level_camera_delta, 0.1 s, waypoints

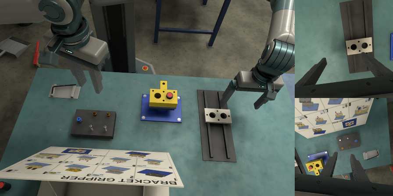R -138 482 327, 0 100 0, -91 0 42, 42. L 362 672 381, 0 100 0, -100 0 5, 116. Base. Camera 756, 3 86 51, 100 -3 0

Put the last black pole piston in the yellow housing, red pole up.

R411482438499513500500 L500500500499501499500 B501500500
